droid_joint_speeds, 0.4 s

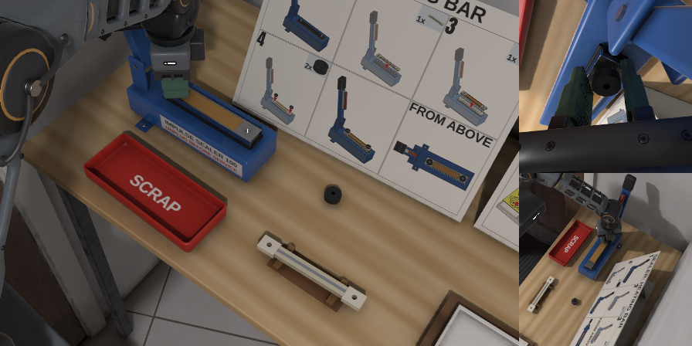R joints -18 34 85 0 62 -116, 551 161 95, 0 1 -100, 72 69 1, 31. Torso joints 405. Camera 107 -375 815, 45 37 -81, 65 -76 2

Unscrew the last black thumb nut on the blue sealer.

[-0.01, -0.02, 0.02, -0.01, -0.02, 1.99, 0.67, 0.000]
